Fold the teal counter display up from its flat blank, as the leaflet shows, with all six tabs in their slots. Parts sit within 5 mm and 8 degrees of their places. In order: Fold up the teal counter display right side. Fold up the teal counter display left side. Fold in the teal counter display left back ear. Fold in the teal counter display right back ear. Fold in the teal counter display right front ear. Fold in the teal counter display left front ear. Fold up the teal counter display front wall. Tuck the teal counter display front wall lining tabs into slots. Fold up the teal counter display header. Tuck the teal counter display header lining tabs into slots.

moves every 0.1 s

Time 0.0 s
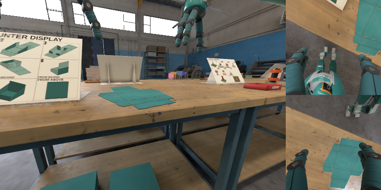C513 R543480342500600500424500435126t500425646i512574647m488574647e605456317 L459480303500600500576500565126t500575645i512426647m488426647e414440246 E459513

hold
R500496500 L500496499
R501488499501500501500e501490498 L501487499501500501500e503491498
R501479498e502482497 L501477499e506483497
R501473498501500501500e501476497 L502471499501500501500e508477495
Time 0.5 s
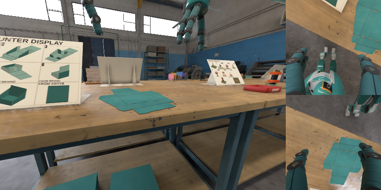C513 R544478341499600501424500435126t500425646i512574647m488574647e606457316 L460477302499600501576500565126t500575645i512426647m488426647e416441245 E459513

R501477499e502474495 L501477499e508479495
R501481500e504473493 L501481499e507481494
R500483500500500500500e504471491 L500483500501500500500e508481493
R500483499e505468489 L500483500e509481492
R500483499e505461485 L500484500500500500500e512481491
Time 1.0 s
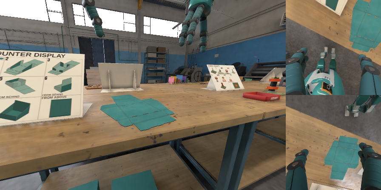C513 R545481339499600501424500435126t500425646i512574647m488574647e608455311 L461480301498600502576500565126t500575645i512426647m488426647e422444240 E459513

R499486501e504451479 L499488501499500500500e515483491
R498495503499500499500e499442474 L498496502498500499500e515490492
R498502503498500499500e495461483 L497505503498500498500e508499497
R499504502499500499500 Le501505500
hold
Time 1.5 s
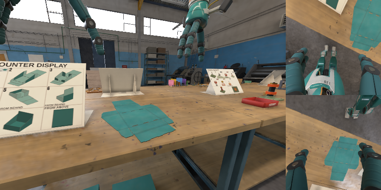C513 R545489340501600499424500435126t500425646i512574647m488574647e607442302 L460489302501600499576500566126t500575645i512426647m488426647e428449238 E459513

hold
hold
hold
B501498498
B502494495
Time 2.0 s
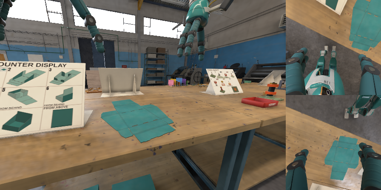C513 R545488340500600500424500435126t500425646i512574647m488574647e608442302 L460488302500600500576500565126t500575645i512426647m488426647e428448238 E459513

B503489492
B504485490
B505482487
R500500501 B506479484
B507476481
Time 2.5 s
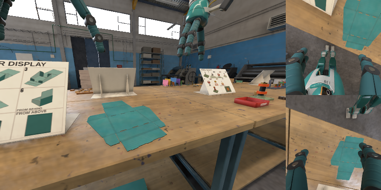C513 R545488340500600500424500435126t500425646i512574647m488574647e606442301 L460488302500600500576500565126t500575645i512426647m488426647e427448236 E459513

B508473479
B509470478
B509468476
B510465474
L501500500 B510464473
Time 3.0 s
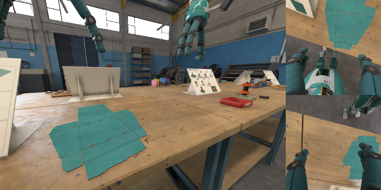C513 R545488340500600500424500435126t500425646i512574647m488574647e606442301 L460488302500600500576500565126t500575645i512426647m488426647e426448235 E459513

B510463472
B510463472
B511462472
B511462471
B510462471
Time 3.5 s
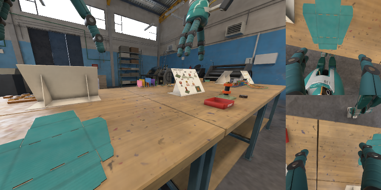C513 R545488340500600500424500435126t500425646i512574647m488574647e606442301 L461488302500600500576500565126t500575645i512426647m488426647e426448235 E459513

B510463473
B510464473
B510466474
B509468476
B508471478
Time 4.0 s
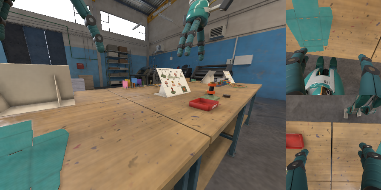C513 R545488340500600500424500435126t500425646i512574647m488574647e608442301 L461488302500600500576500565126t500575645i512426647m488426647e428448237 E459513

B508473480
B507476482
B506479484
B505483487
B504487490
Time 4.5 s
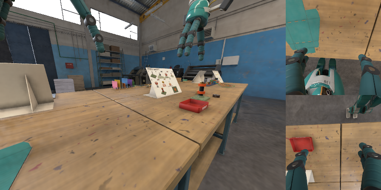C514 R545488340500600500424500435126t500425646i512574647m488574647e607442301 L461488302500600500576500565126t500575645i512426647m488426647e427448236 E459513

B503491493
B502494496
hold
hold
hold
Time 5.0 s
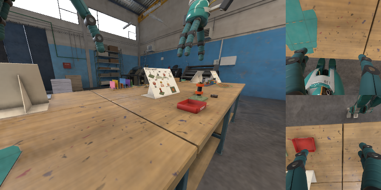C513 R545488340500600500424500435126t500425646i512574647m488574647e608442302 L461488302500600500576500565126t500575645i512426647m488426647e428448237 E459513

E503501
E521510
E551524
E584539
E609550
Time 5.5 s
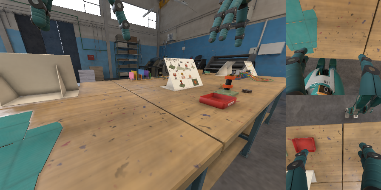C518 R564486330500600500414500449126t500425646i512574647m488574647e619440281 L474486307500600500586500551126t500575645i512426647m488426647e430446250 E469518

E617554
E607550
E581538
hold
hold
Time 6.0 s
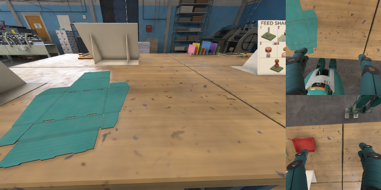C532 R606480284500600500400500499126t500425646i512574647m488574647e630435214 L517480309500600500600500501126t500575645i512426647m488426647e451441281 E499532

hold
hold
hold
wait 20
R477508500500499501500t500507500i500494500m500494500 L480510510500499499500t500493500i500507500m500507500
R453517501500498502500t500512500i500488500m500488500 L460521519500498498500t500488500i500512500m500512500
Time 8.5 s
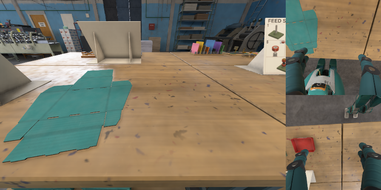C533 R603482283499600500400499500126t500427646i512572647m488572647e628433213 L515482310500600500600500500126t500573646i512428647m488428647e448442283 E500532

R443520501500498501500t500511500i500489500m500489500 L450525523500497498500t500489500i500511500m500511500
R443519501500498502500t500509499i500490499m500490499 L450523522500497497500t500491500i500511500m500511500
R446520501500498503500t500507500i500489500m500489500 L453524521500497498500t500493500i500511500m500511500
R447520501500498503500t500506500i500489500m500489500e475482523 L456524521501498498500t500494500i500511500m500511500
R446520501500497503500t500506500i500488500m500488500e481493528 L455524521500498498500t500494500i500511500m500511500
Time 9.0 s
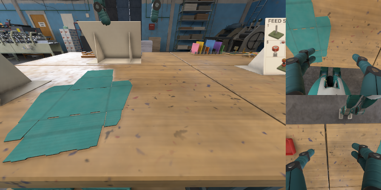C533 R573493283497600499400497496094t500442646i512553647m488554647e615420222 L489495323505600501600495506094t500558646i512447647m488447647e424452284 E500532

R445520501t500506500i500489498m500489498e483500532 L453524522500497498500t500494499i500511497m500511497
R444520501501498503500t500507500i500489493m500489493e484506536 L453525522500497498500t500493499i500511493m500511493
R448518502501498503500t500508500i500488487m500488487e485509536 L457523521500497498500t500492500i500513487m500513487
R464511501t500509497i500488486m500488486e488507524 L470513515t500491498i500512487m500512487e487508497
R480508500500499502500t500509494i500489491m500489491e493506515 L483511507500499499500t500491495i500511491m500511491e491506497
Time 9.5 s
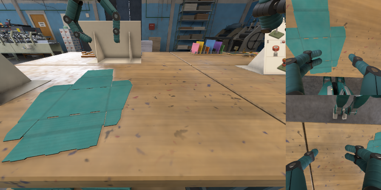C533 R547503284494600499400494492064t500453645i512534635m488534635e606422240 L467507333509600500599491511063t500547645i512467635m488467635e410459281 E500532

R488502501t500509491i500490496m500490496e496504508 L491503505t500491491i500509496m500509496
R489505500t500511488i500497499m500497499e497505509 L491507503t500490487i500502498m500502498
R489505500500499501500t500511489i500496499m500496499e497506509 L490506505500499500500t500489489i500504499m500504499
R489504501t500509493e498508510 L490505506t500491493
R489504501t500506497e501514513 L490506505t500493497
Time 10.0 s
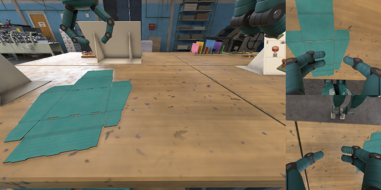C533 R541505284492600499401492491040t500469631i512526631m488526631e604425245 L462510336510600501599490511041t500532631i512474630m488474630e407461280 E500532

R488505499499499500500t500502501i500499500m500499500e505526519 L490506504t500498501i500501500m500501500
R488504499t500497503i500496499m500496499e510538521 L490503505501499499500t500502503i500504499m500504499
R493504501500500501500t500503500i500499500m500499500e510536517 L483510509t500497500i500501500m500501500
Re507518506 L468518517500498498500
Ri500502500 L468519516500498498500
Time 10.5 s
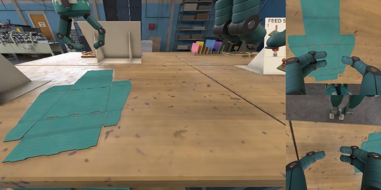C533 R535507284492600498401491490032t500473630i512523630m488523630e607439253 L451516341511599501598489513032t500526630i512477630m488477630e403464278 E500532

R499498500501500500500m500501500 L483508508t500499499
Ri500501500 Li500499500m500499500
L501500500
hold
hold
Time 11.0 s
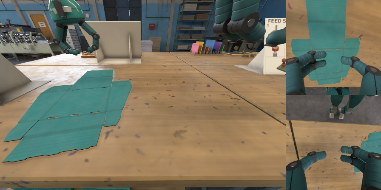C533 R535507284492600499401491490032t500475630i512524630m488524630e608439253 L447518343512599502598488514032t500525629i512476630m488476630e402465278 E500532

hold
R501500500
R503499501500501499500
R506498502501501499500
R509497502502502498500
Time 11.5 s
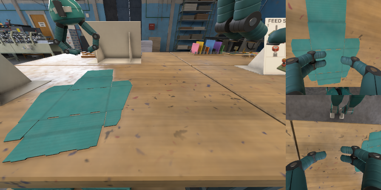C533 R536506285492600499401492491032t500475630i512524630m488524630e608439252 L447518343512599502598488514032t500525629i512476630m488476630e402465278 E500532

R512495503502503497500e503493493
R515493504502503497500e503490491
R517492505503504497500e504490489
R520491505504505496500e506491487
R523489505504505496500e507489484
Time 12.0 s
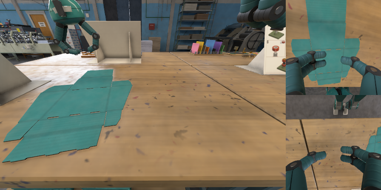C533 R546502287499600506400499498032t500475630i512524630m488524630e611434247 L447518343512599502598487514032t500525629i512476630m488476630e402465278 E500532

R526489504503506496500e508490483
R527487504504506496500e509491482
R529485504505507496500e510492480
R531486502504508496500e511494479
R531485500504508497500e511492476
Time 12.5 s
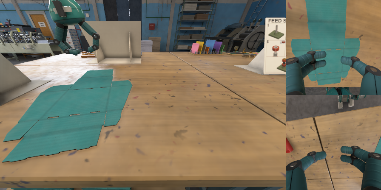C533 R561495289507599513401505511032t500475630i512524630m488524630e616430236 L447518343512599502598488514032t500525629i512476630m488476630e402465278 E500532

R532485499504509498500e513495475
R532487497504509499500e514501477
R531486496504509500500e514503473
R530490494503509501500e513505476
R528493494502508502500e515510477
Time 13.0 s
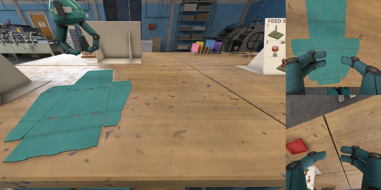C533 R579488287510598518404504528032t500475630i512524630m488524630e624430222 L447519343512599502598488514032t500525629i512476630m488476630e402466278 E500532

R525492493503507503500e514512478
R522497492502507504500e514515481
R519500492501506505500e513519485
R515503493500505506500e513522489
R510506495500503506500
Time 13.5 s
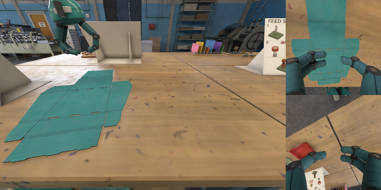C533 R590487283503598520408494539032t500475630i512524630m488524630e632440212 L447518343512599502598488514032t500525629i512476630m488476630e402465278 E500532

R506507496500502507500e512525496
R501508497499500507500e512525500
R496510498498499507500e509526507
R491510500498497508500e508528510
R487511501498495507500e506526513
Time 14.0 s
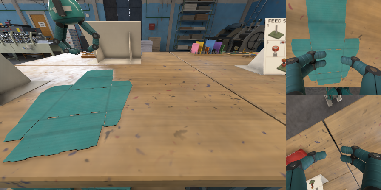C533 R589491282489598518409482539032t500475630i512524630m488524630e638455213 L447518343512599502598488514032t500525629i512476630m488476630e402465278 E500532

R484511502498494506500e504523517
R480509503498493506500e500524520
R477508503497492505500e499521524
R475506503498491504500e496517526
R474506502498490503500e495515526
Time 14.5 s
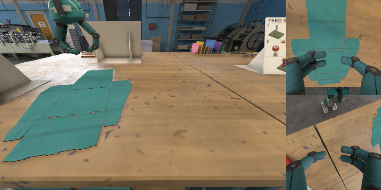C533 R578496283477597512407475526032t500475630i512524630m488524630e638466225 L447518343512599502598488514032t500525629i512476630m488476630e402465278 E500532

R474505501498489502500e493512527
R474504501498489501500e491509528
R474501501499489500500e490506527
R475501500499490499500e489503526
R477501499499490499500e488501525
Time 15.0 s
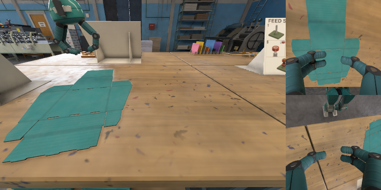C533 R563498283475597504404475508032t500475630i512524630m488524630e633471240 L447518343512599502598488514032t500525629i512476630m488476630e402465278 E500532

R478500499499490498500e489499523
R480500498499491498500e487497522
R482499498500492497500e488496519
R485500498500492497500e489496517
R487499498500493497500e490496515
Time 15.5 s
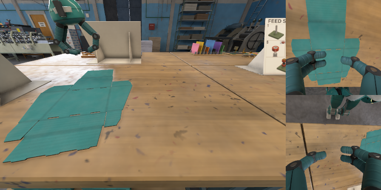C533 R554498283479598499402479493032t500475630i512524630m488524630e626469251 L447518343512599502598488514032t500525629i512476630m488476630e402465278 E500532

R488500498500494498500e491496513
R490499498500495498500e492495510
R493500498500496498500e493496508
R495499498500497498500e495497506
R496500499e497499504
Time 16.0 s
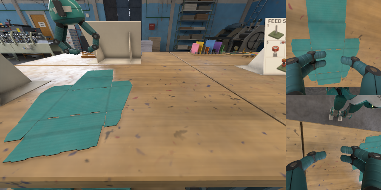C533 R548498281485599497403484483032t500475630i512524630m488524630e622467257 L447518343512599502598488514032t500525629i512476630m488476630e402465278 E500532

hold
hold
hold
R479508501 L484507507500499499500
R458517502 L468515513500498499500
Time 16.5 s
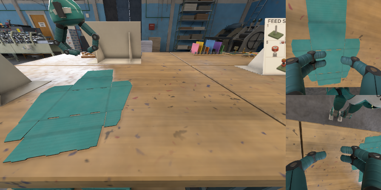C533 R547498281485599497403484483032t500475630i512524630m488524630e619468260 L447518344512599502598487514032t500525629i512476630m488476630e402466278 E500532

R450521502 L460520515500497499500
R450520502 L461519515500498498500
R452520502 L467520514500498498500
R453520501 L474524511
R453520501 L485533506
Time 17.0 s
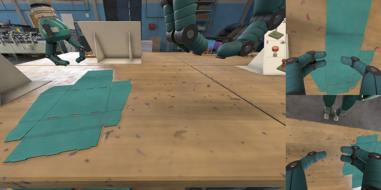C533 R520510282485599496403485482032t500475630i512524630m488524630e597475278 L427529352516599502597484518032t500525629i512476630m488476630e402472278 E500532

R452520502 L495537502
R451520502501499501500 L500525500
R451519502 L500508500501499500500
R452519502
R453520502
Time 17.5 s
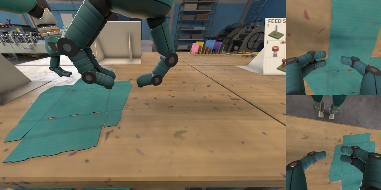C533 R491522284485599497403485481032t500475630i512524630m488524630e572481286 L425541352515599503597484519032t500525629i512476630m488476630e402478278 E500532

R454522502
R459524502
R475535501
R492542501
R501530500
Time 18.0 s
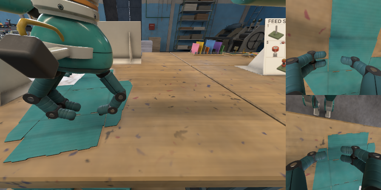C533 R474536284485599497403485481032t500475630i512524630m488524630e557489285 L425541352515599503597484519032t500525629i512476630m488476630e402478278 E500532

hold
hold
R500500500
hold
hold
hold
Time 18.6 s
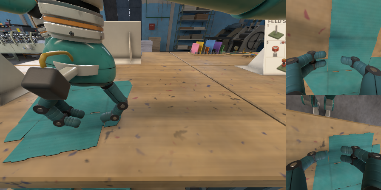C533 R474541285484599497403484481032t500475630i512524630m488524630e557491285 L425541352515599503597484519032t500525629i512476630m488476630e402478278 E500532

L501501500
hold
hold
R501500501
hold
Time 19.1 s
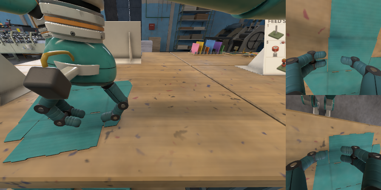C533 R474541285484599497403484481032t500475630i512524630m488524630e558491285 L425541352515599503597484519032t500525629i512476630m488476630e402478278 E500532

R500508500 L500507499
R499521499 L499520499
R498525499 L500525498
R497519501 L503519498
R495510502 L505510498
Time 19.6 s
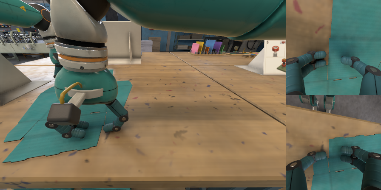C533 R473550285484599497403484481031t500476629i512524630m488524630e557495284 L425550352515599503597484519032t500525629i512476630m488476630e403482277 E500532

R494504502 L506505498
R498503501t500499501 L509504498
R506503500 L513504499499501500500i500499501m500499501
R516503499499502500500 L521504501500502500500i500499502m500499502
R525502498t500497502 L530503501500502499500
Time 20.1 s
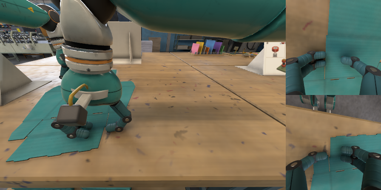C533 R476551285485599497403485483029t500477628i512524630m488524630e559496284 L433550352515599503597485518032t500525629i512476630m488476629e405482278 E500532

R529502498500502500500t500496503e529500500 L536503501500503499500
R530502498500503500500e530499499 L537504501m500500502
R530502498500503500500t500495503 L537504500499503499500i500500502
R529502498500503500500 L537504500499503499500m500500502
R529502498499503500500t500494503 L538504501500503499500
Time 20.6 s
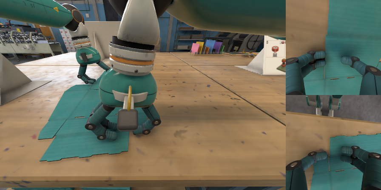C533 R492550283485599499402485488030t500477628i512524630m488524630e574495283 L451550352515599502598485513032t500525629i512476630m488476630e414482282 E500532

R530503498499502500500t500494504 L537505501500503499500
R530503498500502500500t500494504 L537505501
R530503498500503500500t500493504 L538505501500502499500
R527503498499503500500 L534504501500503499500
R522503499t500493504 L526504500
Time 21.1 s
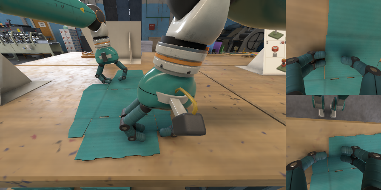C533 R506550282485599499402484492031t500476628i512524630m488524630e588495278 L469550353515599501599485508032t500525629i512476631m488476631e426483286 E500532

R515503499499501500500 L517504500
Rt500493504 Lm500500502
Rt500492504
Rt500492504
Rt500492504
R504500500t500493505 L501501501t500508501i500490502m500491502
